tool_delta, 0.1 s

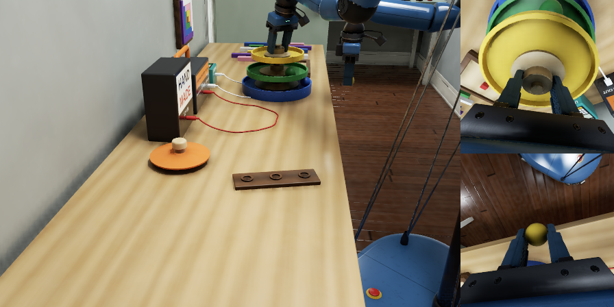R 371 418 1368, 0 100 0, -24 0 -97, 34. L 156 343 1495, -12 97 23, -88 1 -48, 46. Base. Camera 495, -1 44 90, 100 1 0

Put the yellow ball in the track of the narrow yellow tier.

R500500500500500500490 L501499502500500500489 B500500500
